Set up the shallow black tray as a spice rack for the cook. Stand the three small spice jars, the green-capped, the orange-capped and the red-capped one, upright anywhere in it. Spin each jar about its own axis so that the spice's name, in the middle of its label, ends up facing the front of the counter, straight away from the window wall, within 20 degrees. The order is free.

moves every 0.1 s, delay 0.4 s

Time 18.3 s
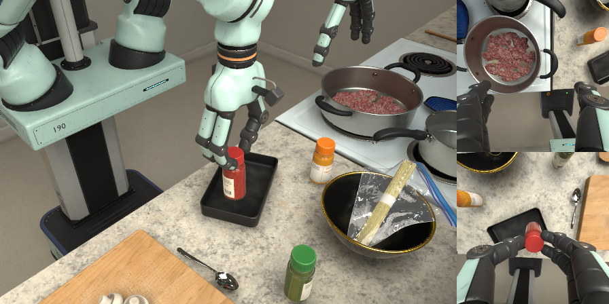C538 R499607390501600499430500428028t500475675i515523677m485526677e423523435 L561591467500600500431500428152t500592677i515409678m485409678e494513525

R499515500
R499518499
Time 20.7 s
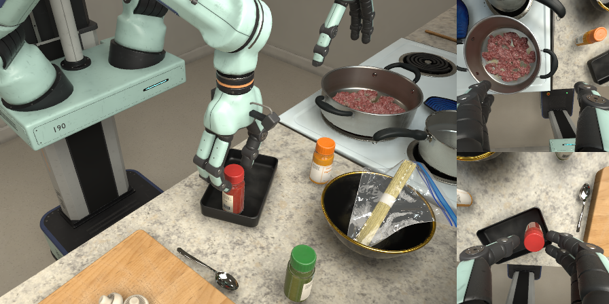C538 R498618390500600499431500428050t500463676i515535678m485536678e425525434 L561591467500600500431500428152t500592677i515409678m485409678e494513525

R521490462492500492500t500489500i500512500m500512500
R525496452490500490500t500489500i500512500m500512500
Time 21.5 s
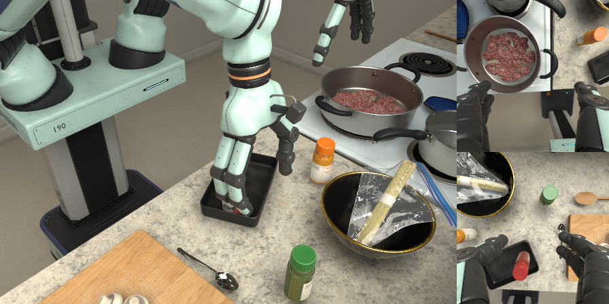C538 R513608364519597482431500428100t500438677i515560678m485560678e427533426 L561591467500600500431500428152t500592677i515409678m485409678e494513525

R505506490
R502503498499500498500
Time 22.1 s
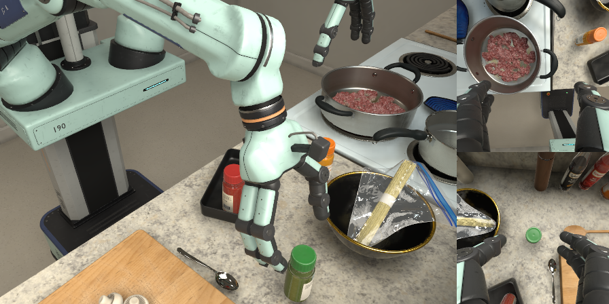C538 R521611346530591471431500428101t500437676i515561678m485561678e430542420 L561591467500600500431500428152t500592677i515409678m485409678e494513525

hold
Rt500504500i500499500
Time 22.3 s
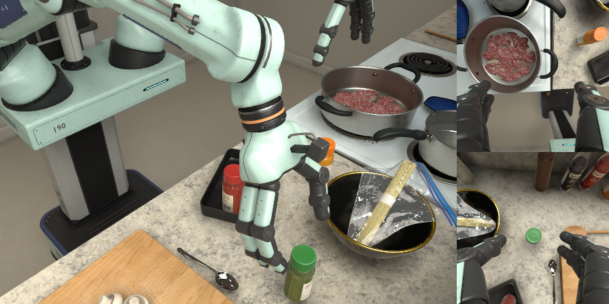C538 R522611346531591471431500428101t500437676i515561678m485561678e430542420 L561591467500600500431500428152t500592677i515409678m485409678e494513525

R500503499t500507500i500495500m500496500
R501507499t500510500i500492500m500493500
R502513498t500510500i500489500m500490500
R502519498i500489500m500489500
R503524497t500505500i500488500m500488500
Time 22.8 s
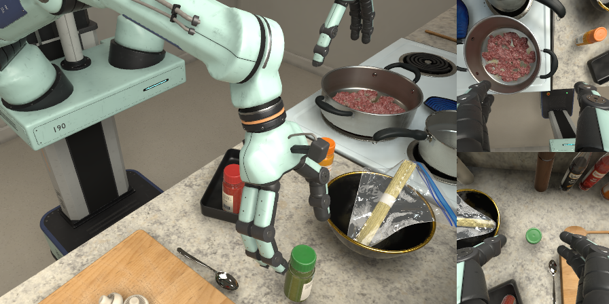C538 R522611346531591471431500428101t500438676i515561678m485561678e430542420 L561591467500600500431500428152t500592677i515409678m485409678e494513525

R504525496t500505500i500488500m500488500
R504525496t500508500i500488500m500488500
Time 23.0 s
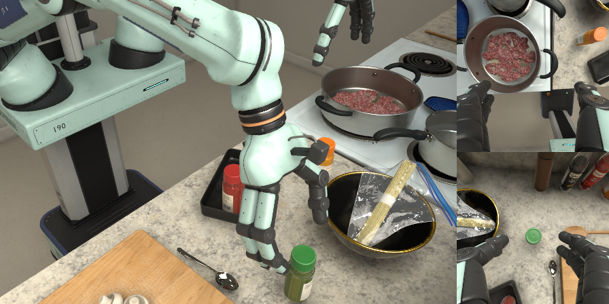C538 R522613346531591471431500428088t500445677i515556678m485556678e430544419 L561591467500600500431500428152t500592677i515409678m485409678e494513525

R503524496t500510500i500488500m500488500
R502519497t500511500i500488500m500488500
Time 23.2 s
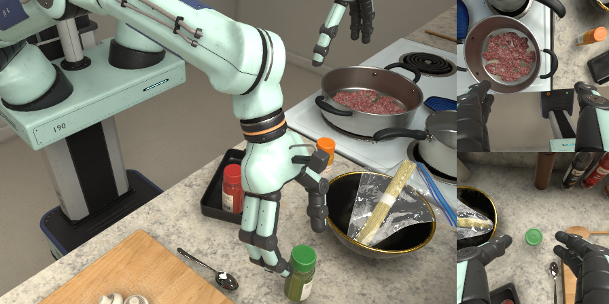C538 R522616345530591471431500428079t500449677i515551678m485551678e431545419 L561591467500600500431500428152t500592677i515409678m485409678e494513525

R501513498t500511500i500490500m500489500
R500506499499500499500t500511500i500496500m500495500
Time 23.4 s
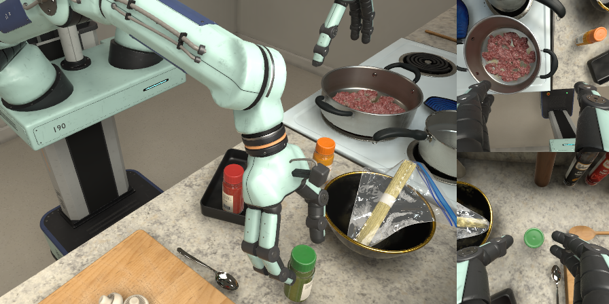C538 R523623344530591471431500428067t500453677i515542678m485542678e432549418 L561591467500600500431500428152t500592677i515409678m485409678e494513525

Rt500505500i500497500m500497500
Rt500501500i500499500
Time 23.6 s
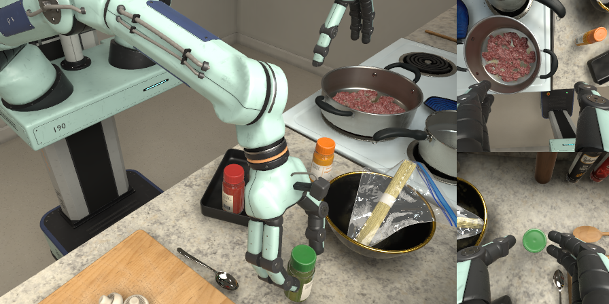C538 R524627344530591471431500428057t500457677i515536678m485537678e433551417 L561591467500600500431500428152t500592677i515409678m485409678e494513525

R500500500t500509497i500492498m500491497
Rt500518494i500486496m500484495
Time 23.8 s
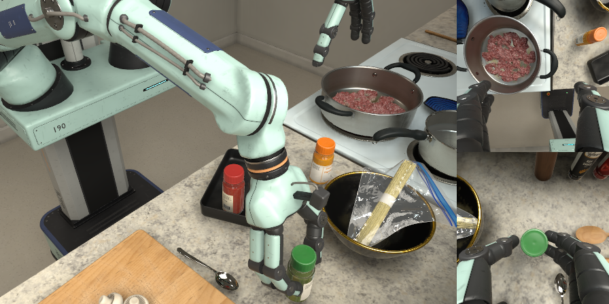C538 R524630343531591471431500428040t500466677i515529678m485529678e433552417 L561591467500600500431500428152t500592677i515409678m485409678e494513525

R500497500t500521493i500484495m500483495
R500488500
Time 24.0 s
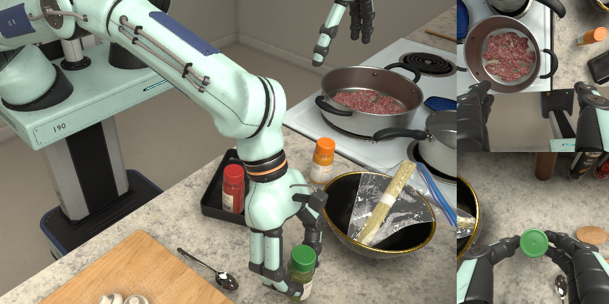C538 R524630343531590471431500428038t500468677i515528678m485528678e433551417 L561591467500600500431500428152t500592677i515409678m485409678e494513525

R500477501t500519494i500486496
R498468505500498500500t500517494i500487496m500485495
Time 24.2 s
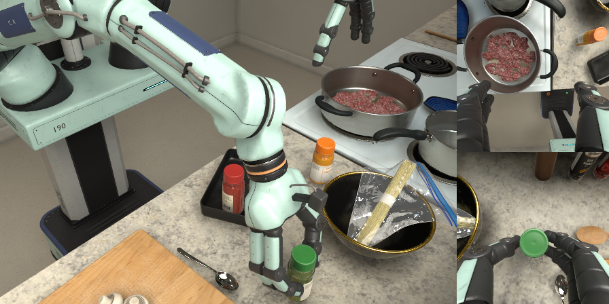C538 R524630343531590471431500428036t500468677i515527678m485528678e433551417 L561591467500600500431500428152t500592677i515409678m485409678e494513525

R496467511500494500500t500516495i500488497m500486496
R494477522500486501500m500487496
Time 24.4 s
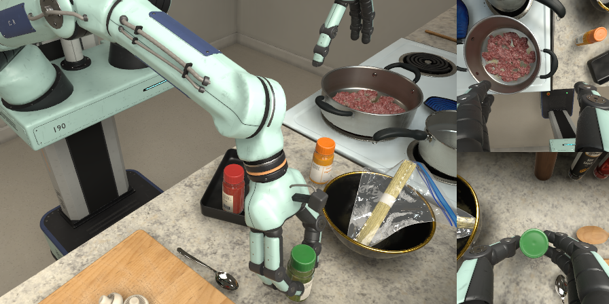C538 R524630343531590471431500428034t500470676i515526677m485526678e433551417 L561591467500600500431500428152t500592677i515409678m485409678e494513525

R492487532500480501500t500515495i500489497
R489494543501474500500
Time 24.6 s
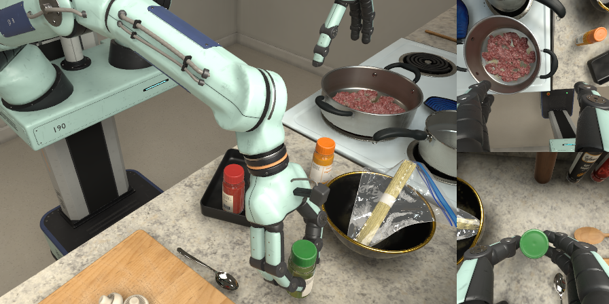C538 R524624344531590471431500428034t500470676i515526677m485526678e432548418 L561591467500600500431500428152t500592677i515409678m485409678e494513525

R487496550501468500500t500514496m500488497
R486499556501465500500
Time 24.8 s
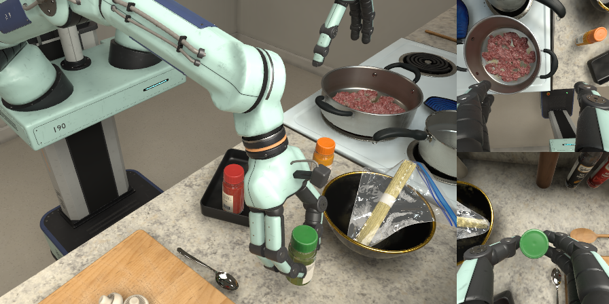C538 R523619345532590472434500425034t500470676i515526677m485526678e430545418 L561591467500600500431500428152t500592677i515409678m485409678e494513525

R487500559501463500500
R487500561501463500500i500490497
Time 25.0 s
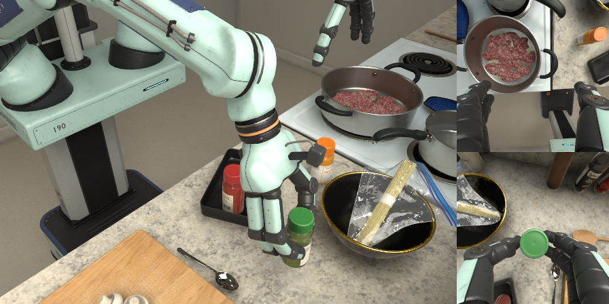C538 R522616354537590478449500414034t500470676i515526678m485526678e423533420 L561591467500600500431500428152t500592677i515409678m485409678e494513525

R486499561501463501500
R485501560501463501500
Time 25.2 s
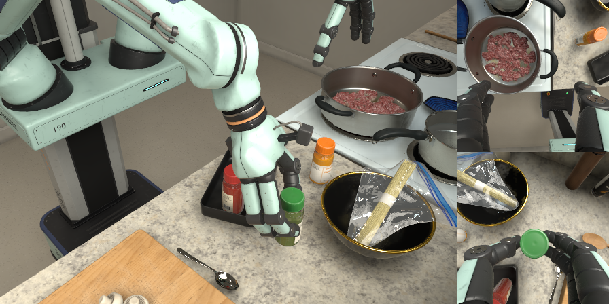C538 R519616362540590485465500406034t500470676i515526678m485526678e419530419 L561591467500600500431500428152t500592677i515409678m485409678e494513525

R485503559502462501500t500513496m500489496
R487505554502465501500
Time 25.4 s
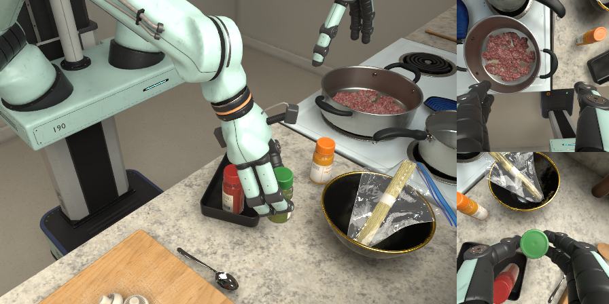C538 R517616375543590495490500400034t500470676i515526678m485526678e413525418 L561591467500600500431500428152t500592677i515409678m485409678e494513525

R490505547502469500500
R493505535501478500500m500489497
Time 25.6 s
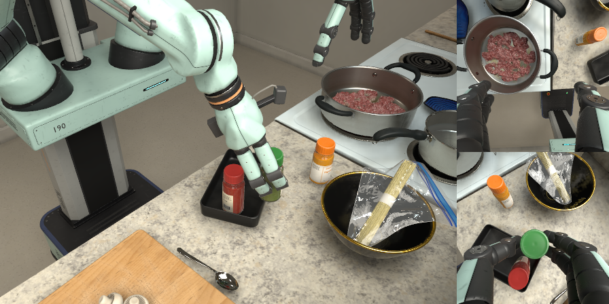C538 R513616391542590509523499403034t500470676i515526678m485526678e406521416 L561591467500600500431500428152t500592677i515409678m485409678e494513525

R495505520501488501500
R498503508501495501500
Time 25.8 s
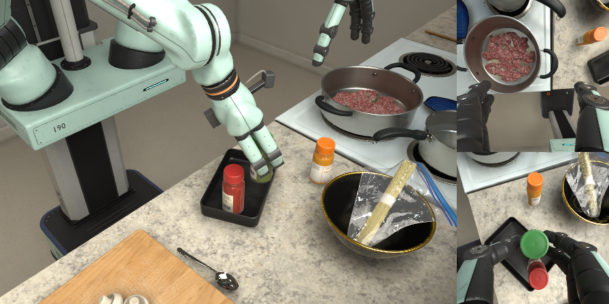C538 R510617404537591520548500413034t500470676i515526678m485526678e405521415 L561591467500600500431500428152t500592677i515409678m485409678e494513525

R500501502501498500500
hold
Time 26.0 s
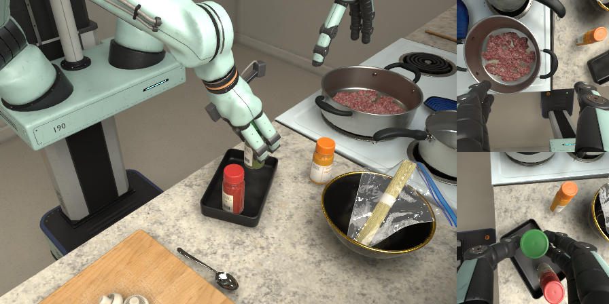C538 R508617411534590526562500422034t500470676i515526678m485526678e405522414 L561591467500600500431500428152t500592677i515409678m485409678e494513525

hold
R499504500
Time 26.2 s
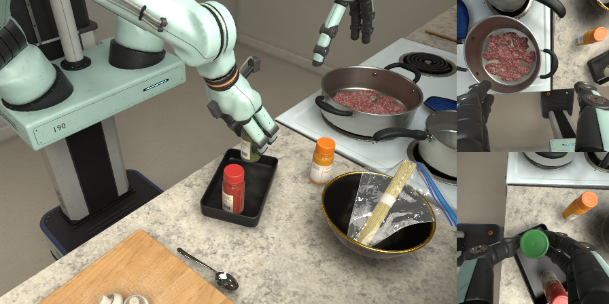C538 R507618416531591530570500428034t500470676i515526678m485526678e406522414 L561591467500600500431500428152t500592677i515409678m485409678e494513525

R498509499
R498514499
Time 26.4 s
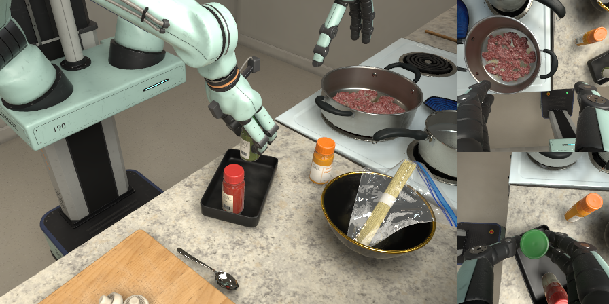C538 R507619417530590531571500429034t500470676i515526678m485526678e406523414 L561591467500600500431500428152t500592677i515409678m485409678e494513525

R499517499
R499517500
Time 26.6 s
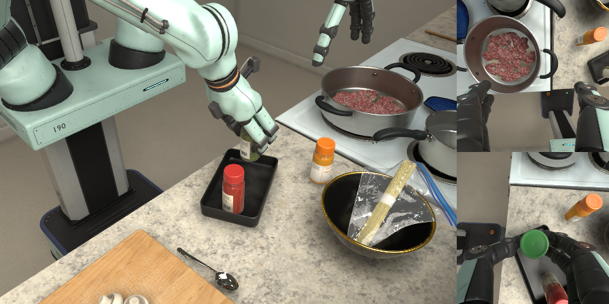C538 R507619417530590531571501429034t500470676i515526678m485526678e406523414 L561591467500600500431500428152t500592677i515409678m485409678e494513525

R499514499
R499510499
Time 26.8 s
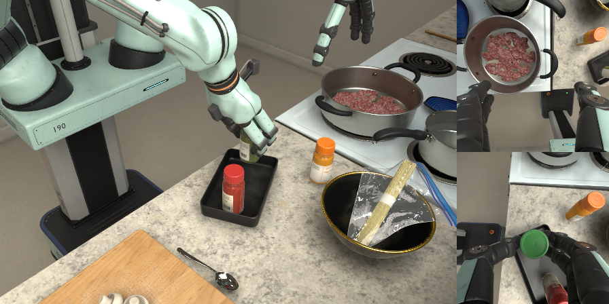C538 R507621417530590531571501429034t500470676i515526678m485526678e406524413 L561591467500600500431500428152t500592677i515409678m485409678e494513525

R499506500
R500502500
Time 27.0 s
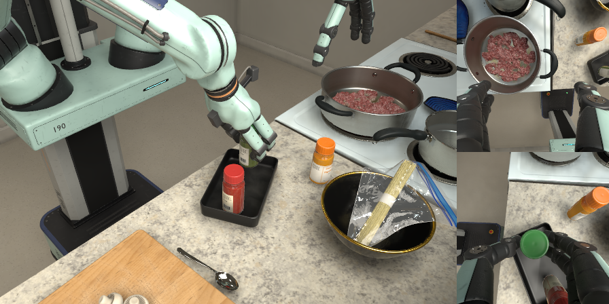C538 R507625417530590531571501429034t500470676i515526678m485526678e407525412 L561591467500600500431500428152t500592677i515409678m485409678e494513525

R500500500
hold
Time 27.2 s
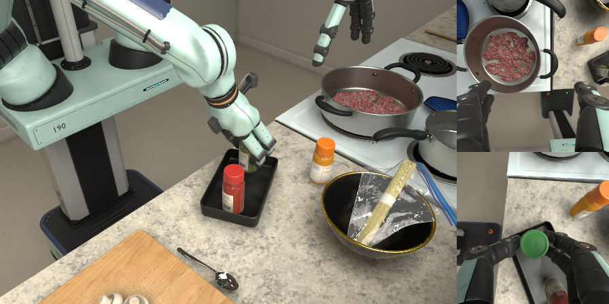C538 R506627416530590531571501429034t500470676i515526678m485526678e407526412 L561591467500600500431500428152t500592677i515409678m485409678e494513525

hold
R500500500t500507498i500495498m500494498
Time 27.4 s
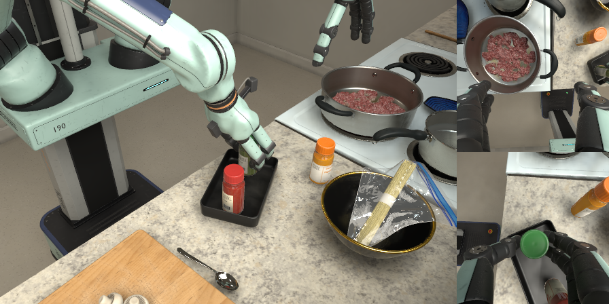C538 R506629416530590531571501429034t500470676i515526678m485526678e408526411 L561591467500600500431500428152t500592677i515409678m485409678e494513525

R499501500t500499500i500499500m500499500
Ri500501500m500501500
hold
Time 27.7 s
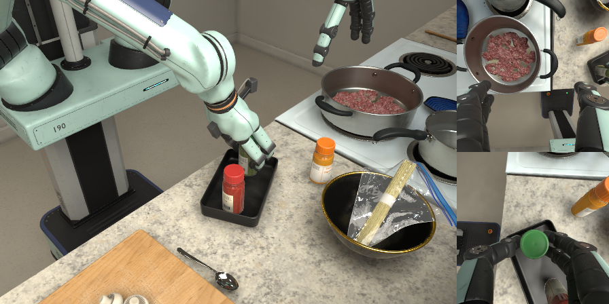C538 R506629416530590531571501429034t500470676i515526678m485526678e408526411 L561591467500600500431500428152t500592677i515409678m485409678e494513525

Rt500500499i500501500m500501500
Rt500499500i500501500m500501500
